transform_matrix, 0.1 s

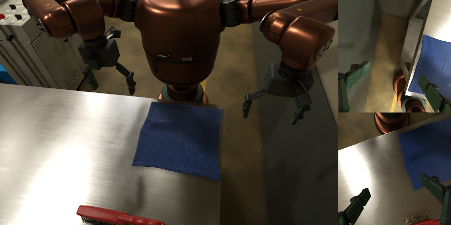R 563 -149 239, 0 0 -100, 5 100 0, 125. L 597 361 216, 0 0 -100, -5 -100 0, 124. Camera 1038 165 759, -60 -16 -78, -18 98 -6
right matrix: -0.999 0.049 -0.001 0.563 0.049 0.999 0.001 -0.149 0.001 0.001 -1.000 0.239; gripper: 0.125
left matrix: 0.999 -0.046 0.000 0.597 -0.046 -0.999 0.000 0.361 0.000 0.000 -1.000 0.216; gripper: 0.124

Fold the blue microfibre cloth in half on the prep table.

right matrix: -0.962 0.272 -0.001 0.536 0.272 0.962 0.001 -0.126 0.001 0.001 -1.000 0.215; gripper: 0.097
left matrix: 0.963 -0.270 0.000 0.565 -0.270 -0.963 -0.001 0.329 0.000 0.001 -1.000 0.194; gripper: 0.097
